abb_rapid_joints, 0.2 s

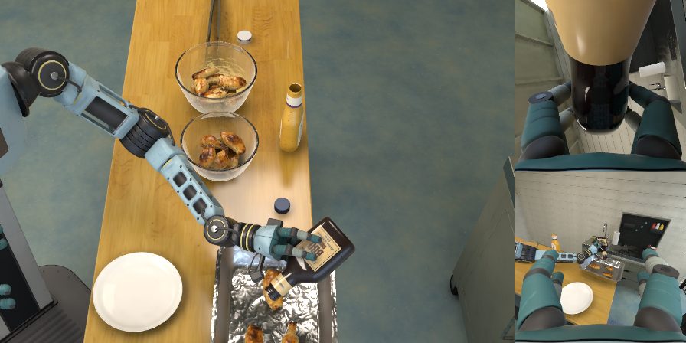R joints 18 12 7 140 78 -80 65, 419 -81 405, 44 90 -7, 90 -42 13, 112, tips 19 -66 131, 19 66 131, -19 66 131, -19 -66 131. L joints 27 33 -28 69 -83 -38 99, 700 425 198, 90 36 26, 8 43 -90, 44, tips 19 30 130, 19 -30 131, -19 -30 131, -19 30 131. Torso joints 805. Camera 1116 -213 1438, -41 45 -79, 71 70 3
T_ROB_R: MoveAbsJ [18.4,12.3,7.3,139.9,77.5,-80.3,64.9], vmax, fine, tool0;
T_ROB_R: g_MoveTo 111.7;
T_ROB_R: Set_thumb [18.6,-65.8,131.2];
T_ROB_R: Set_index [18.6,65.7,131.2];
T_ROB_R: Set_middle [-18.6,65.7,131.2];
T_ROB_R: Set_ring [-18.6,-65.7,131.2];
T_ROB_L: MoveAbsJ [27.2,33.3,-27.6,69.1,-83.4,-37.5,99.4], vmax, fine, tool0;
T_ROB_L: g_MoveTo 43.5;
T_ROB_L: Set_thumb [18.6,29.7,130.3];
T_ROB_L: Set_index [18.6,-30.0,131.1];
T_ROB_L: Set_middle [-18.6,-30.1,131.0];
T_ROB_L: Set_ring [-18.6,29.5,130.9];
Set_torso [805.2];

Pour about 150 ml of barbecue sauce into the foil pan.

T_ROB_R: MoveAbsJ [18.3,12.3,7.4,140.0,77.6,-80.3,64.9], vmax, fine, tool0;
T_ROB_L: MoveAbsJ [27.8,34.7,-30.2,69.8,-89.3,-39.9,97.7], vmax, fine, tool0;
T_ROB_L: g_MoveTo 28.7;
T_ROB_L: Set_thumb [18.6,1.7,120.3];
T_ROB_L: Set_index [18.6,10.8,112.1];
T_ROB_L: Set_middle [-18.6,10.7,112.1];
T_ROB_L: Set_ring [-18.6,-10.6,112.9];
